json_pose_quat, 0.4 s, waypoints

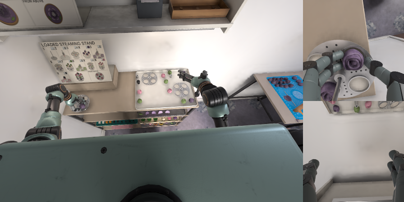R 500 -269 1199, 91 0 -42, 0 100 0, 126, tips 0 -75 146, 12 74 147, -12 74 147. L 470 533 914, 0 0 -100, -96 27 0, 37, tips 0 28 145, 12 -26 146, -12 -27 146. Base. Camera 114 -3 1658, 43 -3 -90, -7 -100 0
{"right": {"position": [0.500, -0.269, 1.199], "rotation": [0.537, -0.001, 0.844, 0.000], "gripper": 0.126, "thumb": [0.000, -0.075, 0.146], "index": [0.012, 0.074, 0.147], "middle": [-0.012, 0.074, 0.147]}, "left": {"position": [0.470, 0.533, 0.914], "rotation": [0.001, -0.605, 0.796, 0.000], "gripper": 0.037, "thumb": [0.000, 0.028, 0.145], "index": [0.012, -0.026, 0.146], "middle": [-0.012, -0.027, 0.146]}, "base": [0.000, 0.000, 0.000]}

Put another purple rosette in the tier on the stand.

{"left": {"position": [0.471, 0.532, 0.920], "gripper": 0.045, "thumb": [0.000, 0.032, 0.145], "index": [0.012, -0.030, 0.146], "middle": [-0.012, -0.031, 0.146]}}
